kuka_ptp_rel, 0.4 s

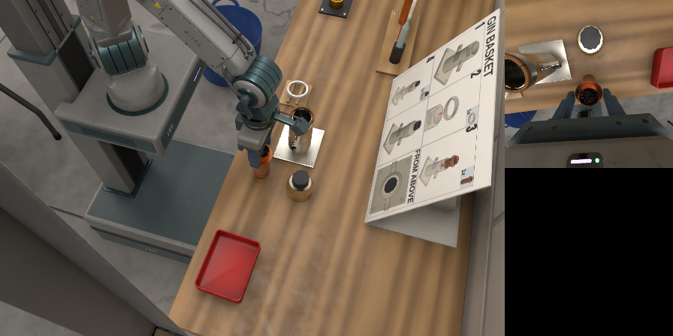R joints 50 16 34 117 -12 50 -4, 448 -147 95, 0 0 -100, -9 -100 0, 54. Torso joints 430. Camera 610 -613 889, -18 46 -87, 95 30 -4

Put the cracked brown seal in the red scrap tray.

PTP_REL {A1 0.41, A2 -1.82, A3 0.47, A4 -1.55, A5 1.60, A6 2.97, A7 -1.22}
